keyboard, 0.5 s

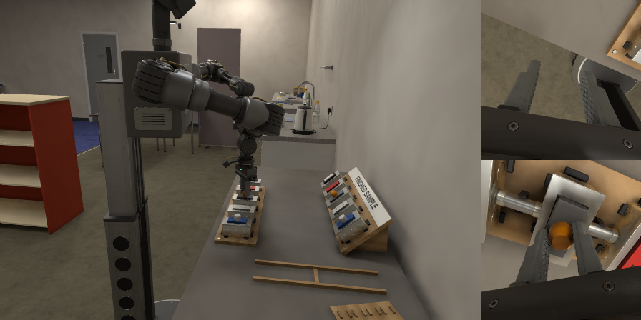R 33 528 1275, 0 100 0, -43 0 90, 26. L 15 414 1675, 0 100 0, 5 0 -100, 45. Base. Camera 619, 1 29 96, 100 -2 0

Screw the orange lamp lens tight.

R> z16
